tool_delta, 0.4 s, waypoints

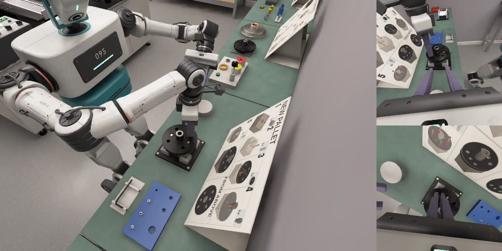R 3 593 435, 0 100 0, -6 0 -100, 8. L 11 548 580, -25 62 -75, -95 0 32, 40. Base. Camera 695, -1 79 61, 100 1 0

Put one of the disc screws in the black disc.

R500500510500500500493
